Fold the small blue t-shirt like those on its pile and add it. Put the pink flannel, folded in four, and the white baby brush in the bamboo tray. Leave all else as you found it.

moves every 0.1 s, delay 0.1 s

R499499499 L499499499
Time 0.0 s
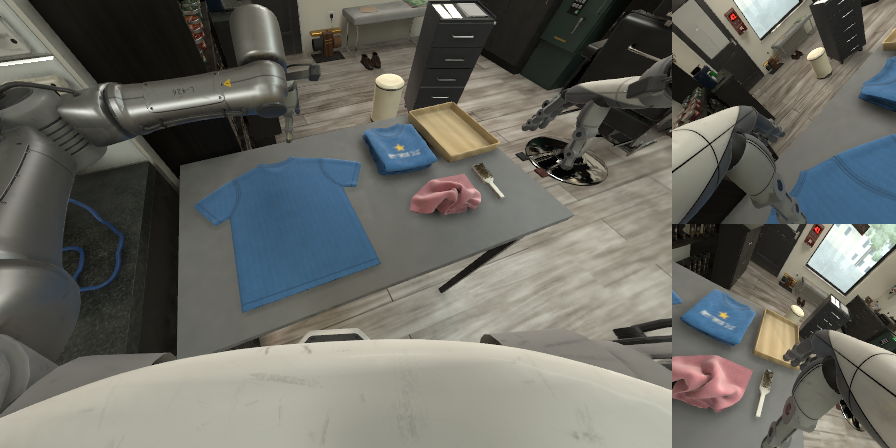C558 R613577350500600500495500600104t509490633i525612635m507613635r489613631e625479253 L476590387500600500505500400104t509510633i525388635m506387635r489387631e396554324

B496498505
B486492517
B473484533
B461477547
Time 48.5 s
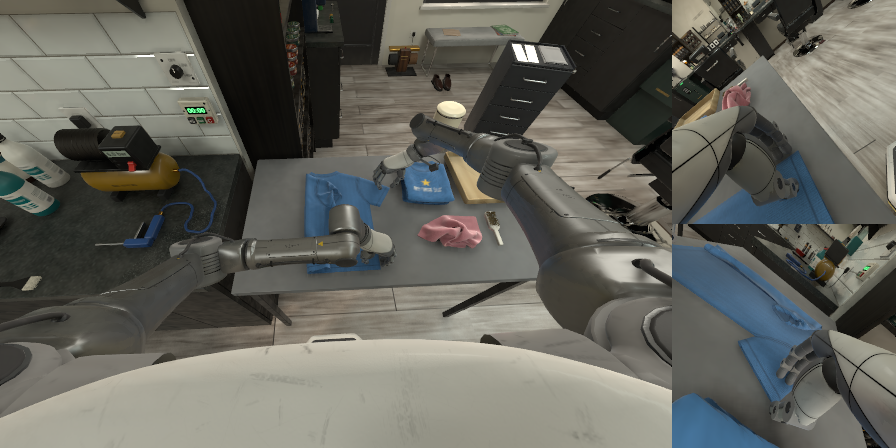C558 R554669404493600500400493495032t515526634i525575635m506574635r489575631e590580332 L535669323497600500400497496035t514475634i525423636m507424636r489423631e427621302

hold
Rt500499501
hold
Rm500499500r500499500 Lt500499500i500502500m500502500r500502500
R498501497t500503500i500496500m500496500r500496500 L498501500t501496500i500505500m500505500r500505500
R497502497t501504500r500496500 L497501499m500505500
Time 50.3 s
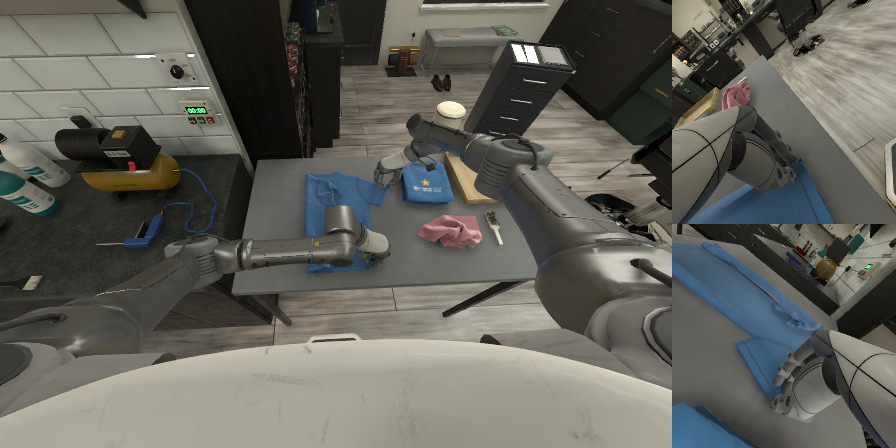C558 R552669404494600500400494495007t516535635i525561635m506556635r489560631e589581333 L532669324497600500400497496001t517461635i525444636m507444636r489442631e424620302

R496503497t501509499i500495500r500495500 Lt501494498m499504498r500505500
Rt502509499i500495500r500495500 Lt502485495i497508497m499506497
Rt502509499i500495500 L497503499t503477491i496513495m499509495
Rt501508499i500496499 Lt503475490i496514494m499510495
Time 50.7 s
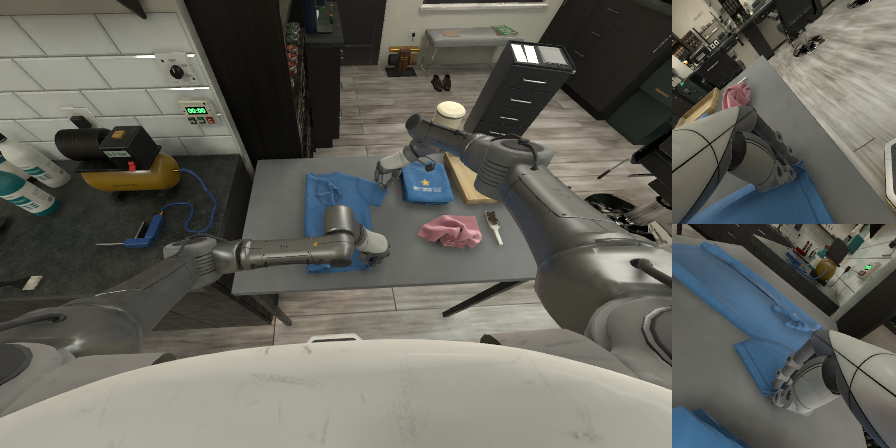C558 R551669404493600500400493495000t517540635i525555636m506551636r489553631e589581333 L532669324497600500400498496000t517461635i526446636m507445637r489448632e424620302

Rt501509499 Lt503475490
Rt501508498i499498499m500498499 Lt503476491
Rt502517495i498494498m500496498 Lt503476491i494511495
Rt503525490i497489495m499494496 Lt503476491
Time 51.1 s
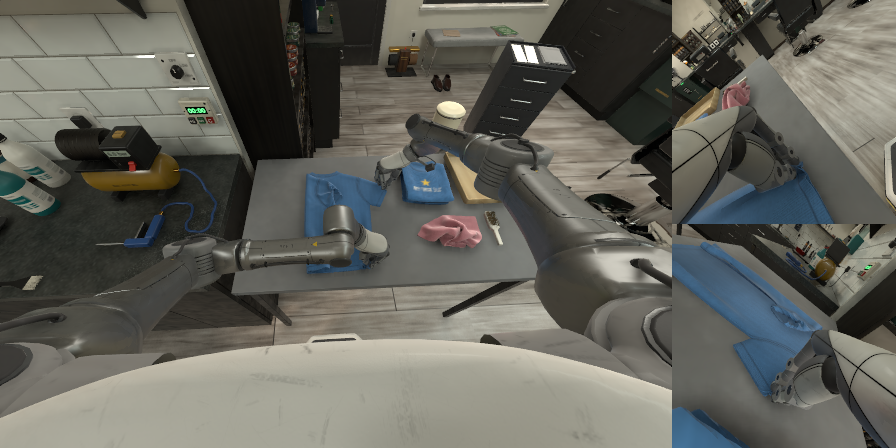C558 R551669404493600500400493495000t517542636i525551635m507552636r489551631e589581333 L532669324497600500400497496000t517459635i528448635m506446636r489449632e424620302

Rt503527489i497489495m499494496 Lt503477491
Rt503526490 Lt503477491
Rt503524490m500494497 Lt503477491
Rt503524490 Lt503477491
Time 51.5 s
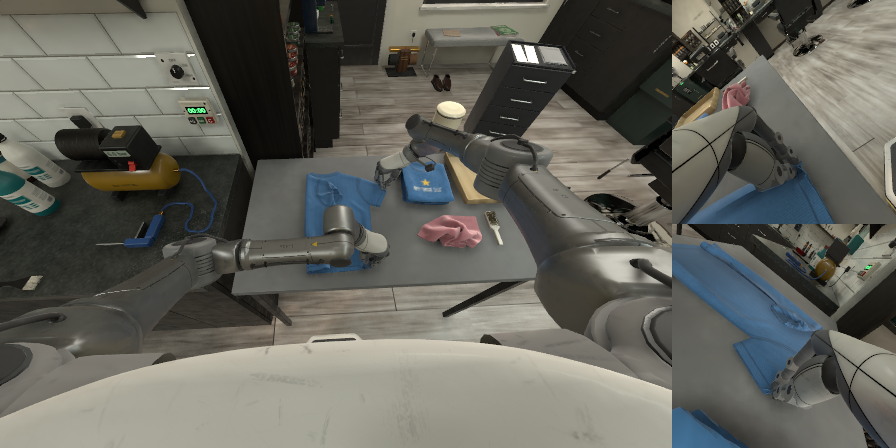C558 R551669404493600500400493495000t518545635i525553635m506550635r489551631e589581333 L532669323497600500400497496000t517459635i527447635m506446636r489449632e424620302

Rt503524490 Lt503477491
R498498497t503524490e497497502 L499501499t503477491
R498493497t503524490 L499499499500500499500t503477491
R497485497500500499500t503524490 L498496499t503477491
R496477497500500498500t503524490 L498493499500500498500t503477491
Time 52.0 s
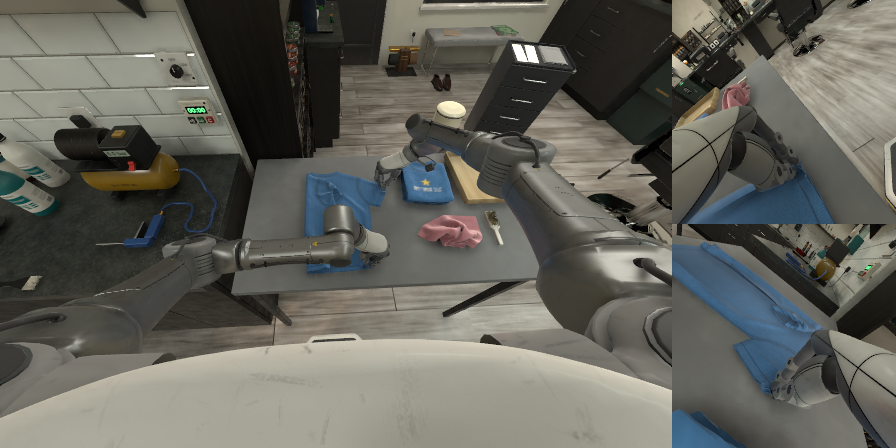C558 R551669404493600500400493495000t518545635i525553635m507550635r489551631e590579333 L532669323497600500400497496000t517459635i527447635m506446636r489449632e423620301

R492473496500500498500t503524490 L497490498500500497500t503477491
R489472497500500498500t503524490 L496489498500500497500t503477491
R485473498500500498500t503524490 L495490499500500497500t503477491
R481474498500500498500t500501499i500501500m500504500r500504500e498481504 L494491499500500497500t503477491
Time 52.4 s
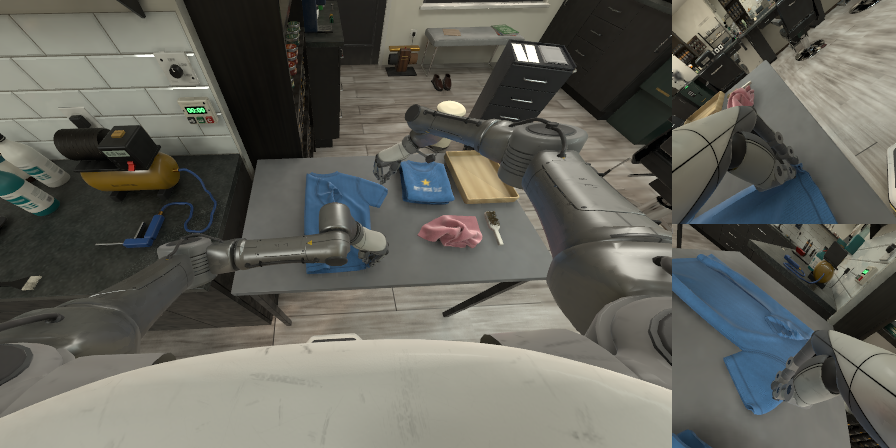C558 R548659403496600500400496495000t518545635i525553635m507550635r489551631e597571333 L531666323501600500400501496000t517458635i527447635m506446636r489449632e421620301

R478476498500500498500e494482506 L493491499500500497500t503477491
R477478497500500498500e492484506 L492491498500500497500t503477491
R476481497500500498500t501507498i499496499m499500500 L491492498500500497500t503477491
R474482497501500498500t501505499i499497499m499500500 L490492499500500497500t502477491
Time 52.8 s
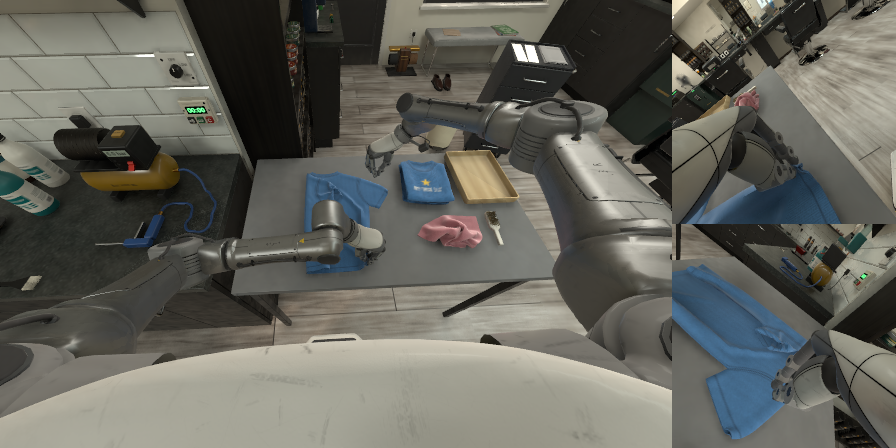C558 R540649403499600500400499495000t518545635i525555636m507554635r489555631e597563334 L529662323505600500400505496000t517458635i527447635m506446636r489449632e417619300

R472485497501500498500i499498499 L490494499500500497500t503477491
R471487497500500498500t500502499m500501500 L490494499500500497500t503477491
R470489497i500501500e479493508 L489495498500500497500t503477491
R470491497500500498500 L488496498500500497500t503477491
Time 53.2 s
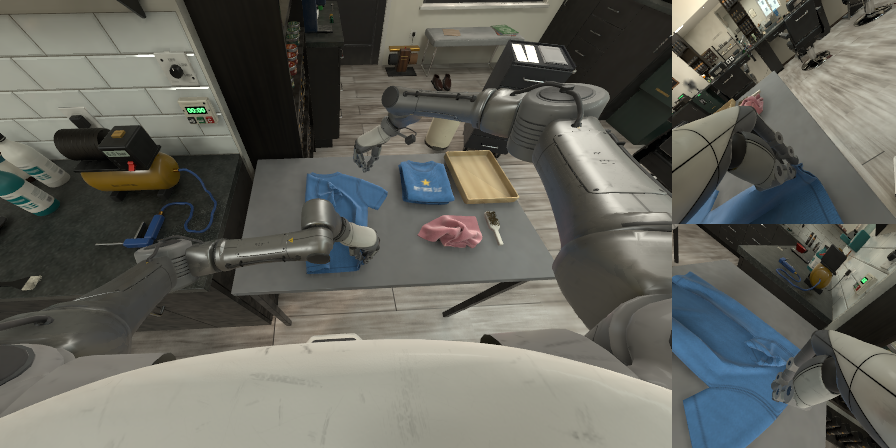C558 R529643402502600500400502495000t517544635i524554635m506554635r489555631e593558337 L525659323510600500401510496000t517458635i527447635m506446636r489449632e412618298

R470493497t501505498 L489497498500500497500t503477491
R469495497501500498500i501501499m500499500 L489498499500500498500t503477491
R471497497 L490499499500500498500t503477491
R474498497500500498500t501506498 L490499499500500497500t503477491
